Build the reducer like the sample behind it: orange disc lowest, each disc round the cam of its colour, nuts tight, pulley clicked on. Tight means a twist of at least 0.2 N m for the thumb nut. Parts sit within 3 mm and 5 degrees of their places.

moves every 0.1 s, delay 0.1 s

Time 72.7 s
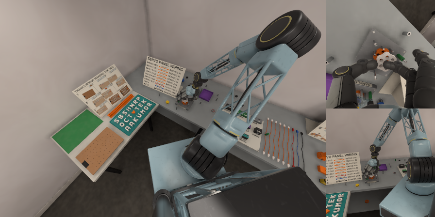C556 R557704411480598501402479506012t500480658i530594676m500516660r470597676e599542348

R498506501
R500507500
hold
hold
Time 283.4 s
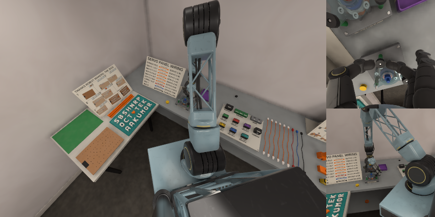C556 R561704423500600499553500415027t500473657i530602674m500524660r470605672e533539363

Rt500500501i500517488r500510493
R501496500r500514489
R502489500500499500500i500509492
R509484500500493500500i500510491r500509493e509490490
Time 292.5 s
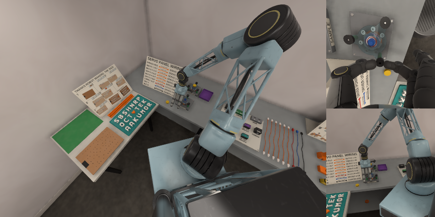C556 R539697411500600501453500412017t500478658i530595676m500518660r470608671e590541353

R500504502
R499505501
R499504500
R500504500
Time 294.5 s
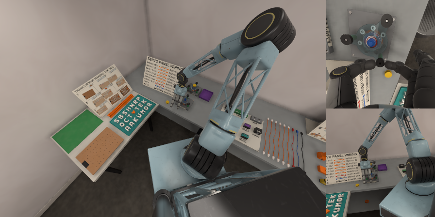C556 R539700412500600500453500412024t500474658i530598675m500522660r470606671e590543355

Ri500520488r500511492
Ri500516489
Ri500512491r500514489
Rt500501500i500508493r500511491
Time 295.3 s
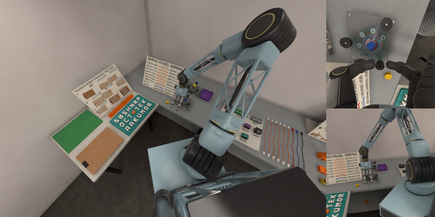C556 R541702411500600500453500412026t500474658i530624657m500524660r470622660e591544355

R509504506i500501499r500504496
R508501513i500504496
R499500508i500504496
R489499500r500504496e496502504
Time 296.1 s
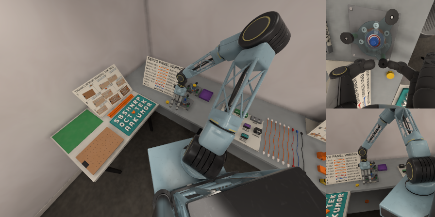C556 R537703416500600500453500412029t500474658i530622660m500527661r470622659e590547359

R489500495m500494498
R486500476m500494498
R495499480m500498499
R509499496m500501500
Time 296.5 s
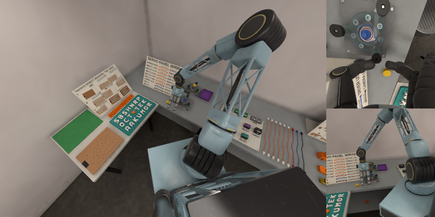C556 R533703411500600501453501412027t500471659i530622660m500522659r470622659e587544359

R517501497
R517500491t500504498m500502501
R511500485
R507501486t500506497
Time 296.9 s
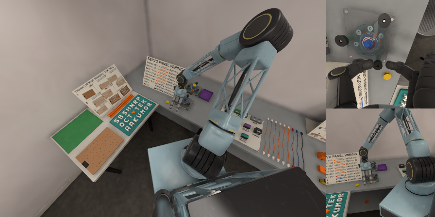C556 R539703409500600501453500412030t500470659i530622660m500523660r470622659e590543355

R510500505t500507497
R513499523t500507497
R505500519t500503499
R492501504t500499501e498505505
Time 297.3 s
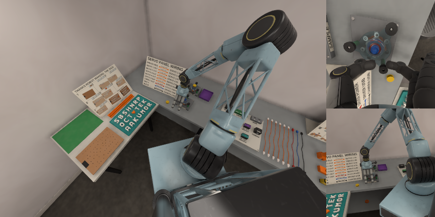C556 R543703413500600500453500412026t500476657i530622660m500526661r470622659e592546356

R484499502500500499500
R483500507t500498501m500497499
R488500513
R493500512m500495498
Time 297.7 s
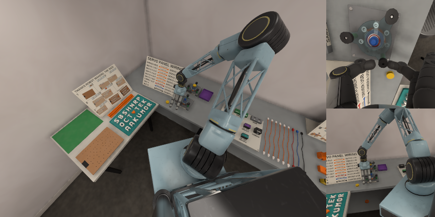C556 R537703416500600500453500412028t500475658i530622660m500527661r470622659e590547359

R490500494
R486500476m500494498
R495499481m500498500
R509500496m500501501
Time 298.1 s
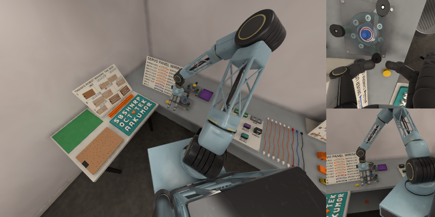C556 R533703411501600500453501412027t500471659i530622660m500522659r470622659e587544359

R517501497
R517500491t500504498
R512500485m500501500
R507501486t500506498
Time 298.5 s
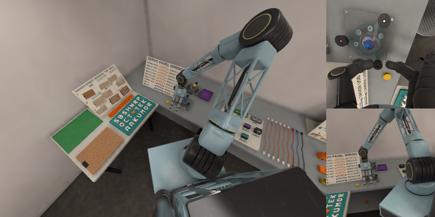C556 R539703409501600500453500412029t500470659i530622660m500523660r470622659e589544357

R510500505t500507498
R513499523t500507498e514512504
R505500519t500503499
R492501504t500499500
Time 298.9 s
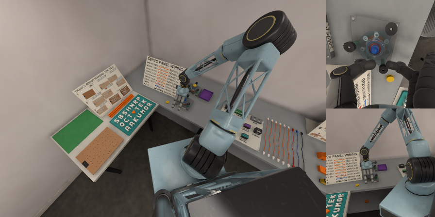C556 R543703413500600499453499412026t500477657i530622660m500526661r470622659e593546356

R484500502
R483500507m500497499
R489500513t500499500
R493500512m500495498
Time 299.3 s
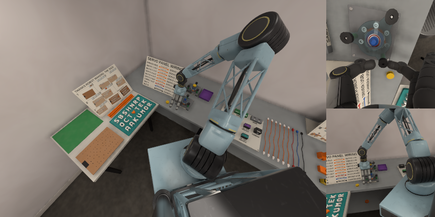C556 R537703416500600500453500412028t500475657i530622660m500527661r470622659e590547359

R489500494
R486500476m500494498
R495499481m500498500
R509500496m500501500
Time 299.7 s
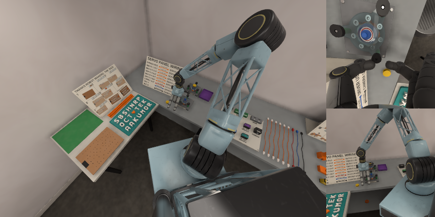C556 R534703411501600500453501412027t500472659i530622660m500522659r470622659e587544359

R517501497m500502501
R517500491
R511500485t500504499
R507501486t500506498
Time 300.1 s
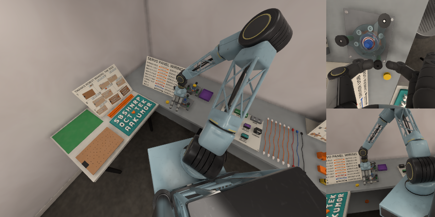C556 R539703409501600500453500412030t500470659i530622660m500523660r470622659e589543356

R510500505
R514500523t500507498e515512503
R505500519t500503499
R492500504t500499500
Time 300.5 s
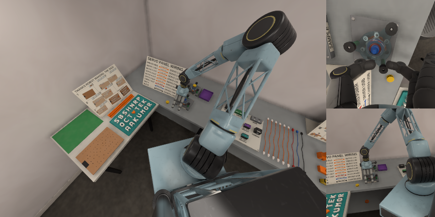C556 R543703413500600499453499412026t500476657i530622660m500526661r470622659e593546356

R483499501
R483500507m500497499
R489500513m500496499
R493500512
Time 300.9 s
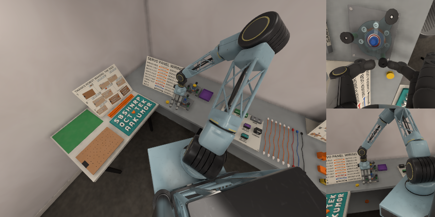C556 R537703415500600500453500412029t500475657i530622660m500527661r470622659e590547359

R489500495m500494498
R486500476
R495500481m500498499
R509500496m500501500
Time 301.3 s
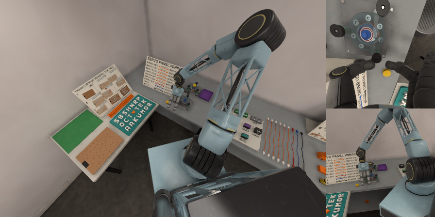C556 R533703411501600500453501412027t500472659i530622660m500522659r470622659e587544359

R517501497
R517500491t500503499
R511500485t500504499
R507501484t500505498
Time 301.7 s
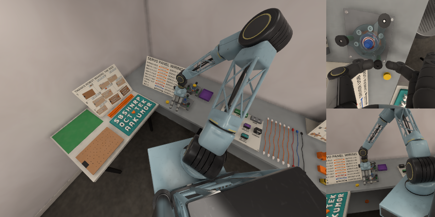C556 R539703409501600500453500412029t500470659i530622660m500523660r470622659e589543356

R506500496t500507498
R507500509t500507498
R505500511t500506498
Rt500501500
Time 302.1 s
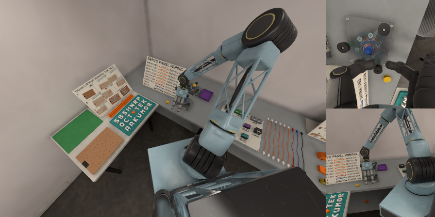C556 R542703410500600500453500412023t500477657i530622660m500523660r470622659e591544355

Rt500498500
Rt500497501
hold
hold
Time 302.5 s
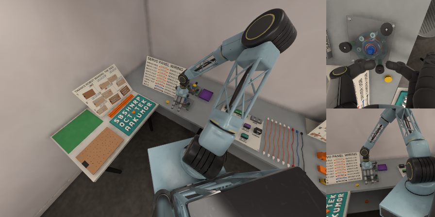C556 R542703410500600500453500412025t500475658i530622660m500523660r470622659e591544355

R504500508e508505501
R507500514
R500500508500500501500
R489500500
R483500501
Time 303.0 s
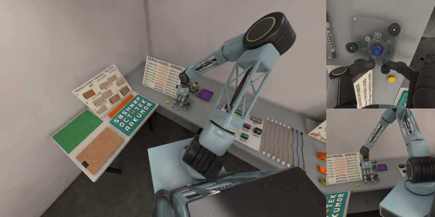C556 R542703413500600500453500412027t500474658i530622660m500525660r470622659e593546357

R484500507m500498500
R489500513
R493500513
R489500495m500495499
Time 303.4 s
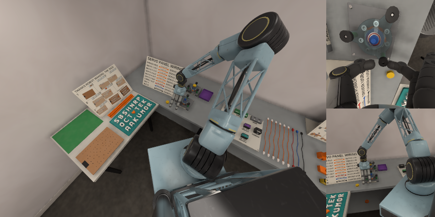C556 R537703416500600500453500412029t500474658i530622660m500527661r470622659e590548360

R486500476m500495498
R495499481m500498499
R509499496m500501500
R517501496t500504498
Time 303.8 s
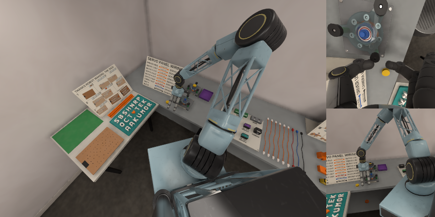C556 R534703411500600500453500412028t500471659i530622660m500522660r470622659e588545358

R517500491
R511500485t500505498
R507501486t500507497
R510500505t500508497
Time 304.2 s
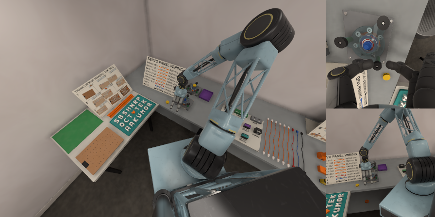C556 R540703408500600500453500412030t500470659i530622660m500523660r470622659e590543355

R513500523t500508497
R505500518t500503499e507509505
R492500504t500499501e498503504
R484499502t500497501e491500506
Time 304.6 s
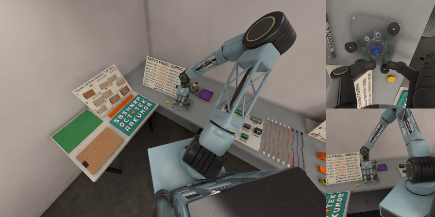C556 R542703413499600499453499412025t500477657i530622660m500525661r470622659e592546356

R483500507m500498499e490502508
R489500513m500497499e493505508
R493500512e496506507
R489500494m500495498e493497501
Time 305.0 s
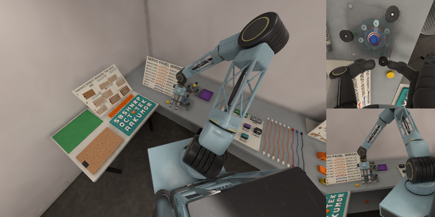C556 R537703416500600500453500412029t500474658i530622660m500527661r470622659e590548360

R486500476m500494498e488489496
R495499481m500498499e495491495
R509500496m500501500e505498496
R518501497t500504499e510500494
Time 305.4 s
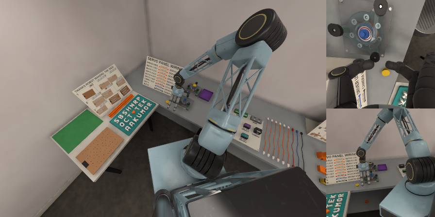C556 R534703411500600501453500412028t500471659i530622660m500522659r470622659e588545358

R518500491t500504499m500501501e510497491
R511501485t500505499e506494491
R507501486t500506498e503495493
R510501504e507503499
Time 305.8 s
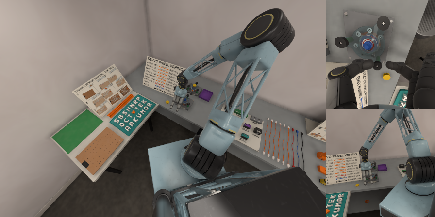C556 R540703408500600500453500412030t500470659i530622660m500523660r470622659e591543355

R513500522t500507497e511511504
R505500519t500503499e505508505
R492500504t500499500e495502505
R484499502m500498499e490500506
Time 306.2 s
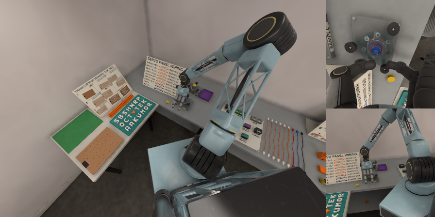C556 R542703413499600499453499412026t500476657i530622660m500525661r470622659e592546356

R484500507e490502508
R489500513m500497499e494505509
R492500512e496506507
R489500495m500495498e492497501
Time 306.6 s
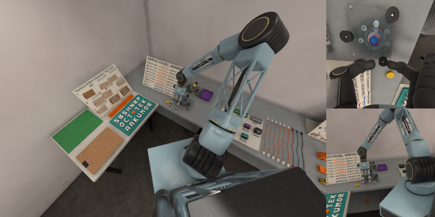C556 R537703416500600500453500412029t500475657i530622660m500527661r470622659e590548360

R486500476m500494498e488489496
R495499481m500498499e495491495
R509500495m500501500e505498495
R518501496e511500494
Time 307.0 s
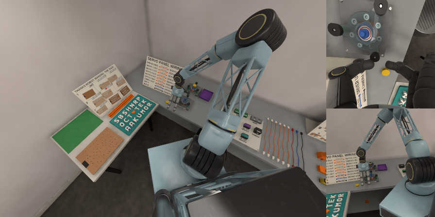C556 R534703411500600501454501411027t500472659i530622660m500522659r470622659e588545358

R519501490t500504499
R512501485
R508501486t500506498
R510501504t500507498
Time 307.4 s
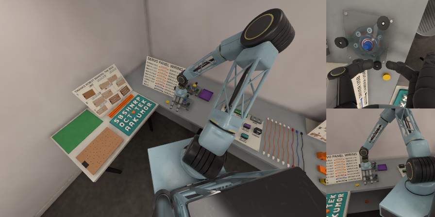C556 R540703408500600500453500412030t500470659i530622660m500523660r470622659e591543355

R513501523t500507498
R505501519t500503499
R492500504t500499500
R484499501m500498500
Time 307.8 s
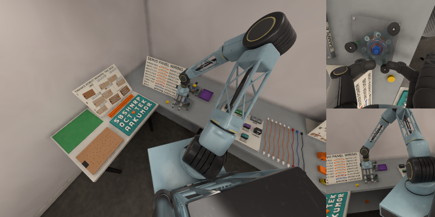C556 R542703413499600499453499412025t500477657i530622660m500525660r470622659e592546356

R483500507
R489500513m500497500
R493499512
R489500495m500495499
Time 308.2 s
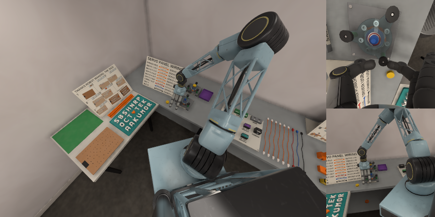C556 R537703416500600500453500412029t500475657i530622660m500527661r470622659e590547360

R485500477m500494498
R495499481m500498499e497492494
R509499495m500501500e507499495
R518501496e511500494
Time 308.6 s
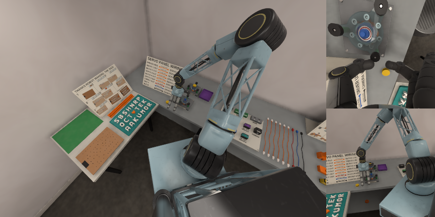C556 R534703411500600501454500411027t500471659i530622660m500522660r470622659e588545358

R519501490e510497492
R513501485t500504498e506495491
R508502485t500506498e503495493
R511501504t500507498e508503499
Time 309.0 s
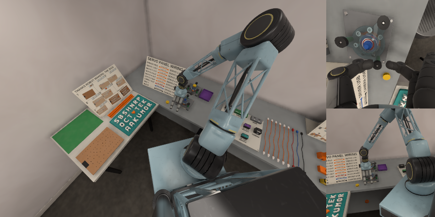C556 R540703408500600500453500412030t500470659i530622660m500523660r470622659e590543355

R513500523t500507498e512511504
R505500519t500503499e505509505
R492500504t500499500e495502504
R484499501t500498501e490499506
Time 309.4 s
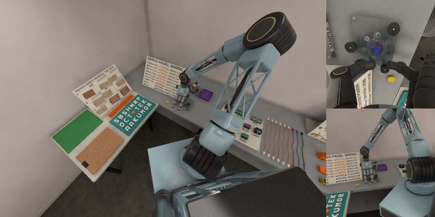C556 R542703413499600499453499412026t500476657i530622660m500525661r470622659e592546356

R483500507e490502508
R489500513m500497499e493505508
R493500512e496505507
R489500495m500494498e493497502
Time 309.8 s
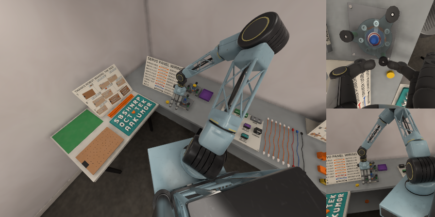C556 R537703416500600500453500412029t500475658i530622660m500527661r470622659e590547360

R486500476e489489496
R495499480m500498499e495491494
R509499495m500501500e505498495
R517501497t500504498
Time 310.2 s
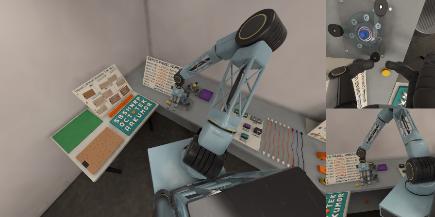C556 R534703411500600501453500411028t500471659i530622660m500522659r470622659e588545358

R519501491t500504498
R513501485
R507501482t500506498
R501501487t500507498
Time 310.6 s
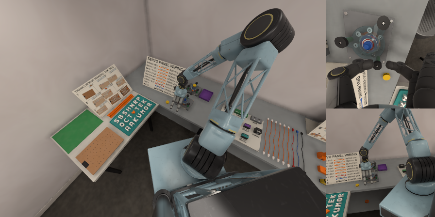C556 R540703408500600500453500412030t500470659i530622660m500523660r470622659e590543355

Rt500508498
R498500499t500508497
hold
R498500501t500506498
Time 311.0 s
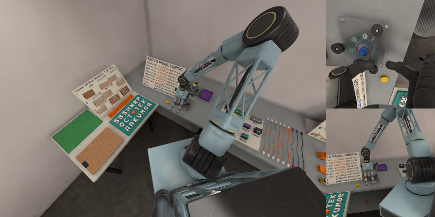C556 R540703405500600500452500412026t500473658i530622660m500523660r470622659e590542354

R501500508
R504499515500496500500
R500500514500480500500
R495501509500463499500t500500499
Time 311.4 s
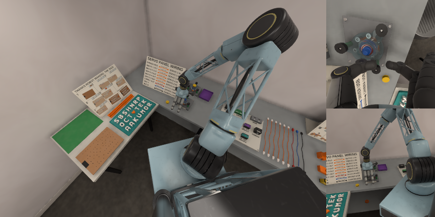C556 R542703409500600500458500409021t500479656i530622660m500523660r470622659e594545355

R490501506501455500500t500499500e518519506
R487501505500456500500t500499500e517519506
R492502501500473500500t500501500e509512505
R496501500500490500500t500500501e502504502
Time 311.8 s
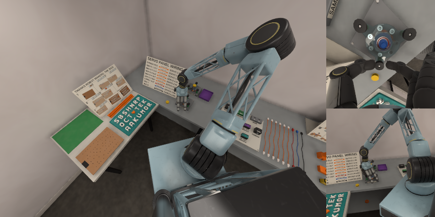C556 R539703412500600500517500402024t500476657i530622660m500523660r470622659e600552357

Re500501501
hold
Ri500503497m500499501r500503497
Rm500496501
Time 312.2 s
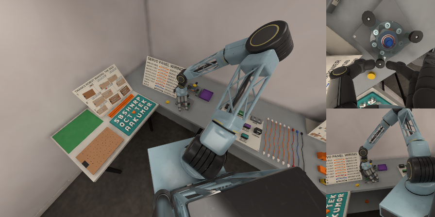C556 R538704412500600500521500402025t500475658i530621660m500523660r470622660e600552358

Rm500495500
Rm500495500
Rm500499499
Rt500508496i500502498m500489494r500501499
Rt500515493i500499501m500478487r500498502
Rt500519489i500495504m500472481r500494504
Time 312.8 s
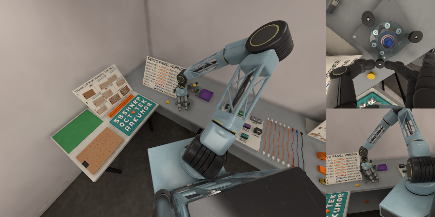C556 R538704412500600500521500402019t500476658i530620661m500518660r470620661e600552358

R500500499500503500500t500518490i500493505m500473482r500493506
R500500498500516500500t500519490i500492506m500472482r500492506
R500499497500529500500i500492505m500472483r500492505
R499499497501537500500i500492505r500493505
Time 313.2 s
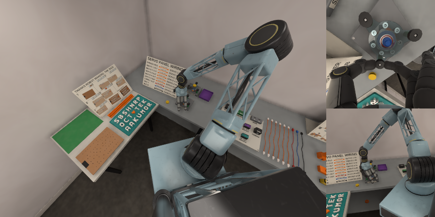C556 R538704412500600500505500400017t500477657i530612667m500517659r470612667e597550358

R499499497500540500500i500494504r500494503e481486499
R499499497500542500500i500493504r500495503
R498500498500542500500
R498499498500540500500i500497501r500495502
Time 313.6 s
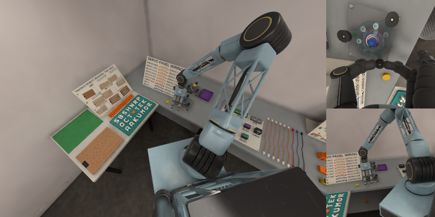C556 R538704412500600500454500411017t500477658i530604672m500517659r470604672e590546357

R498499498500535501500i500497501r500496502
R498499498501521500500i500497501r500496502e490494499
R498499498500508500500i500495502r500496502
hold
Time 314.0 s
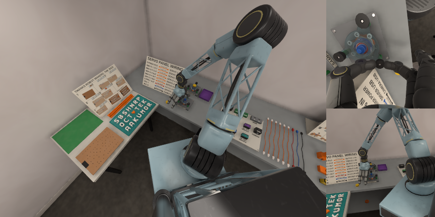C556 R538704412500600500417500444017t500477658i530598675m500517659r470599675e583542358

R498500498500500500500
Rt500515492m500479488
Rt500505498i500501500m500492497r500501500
Rt500499500m500499500
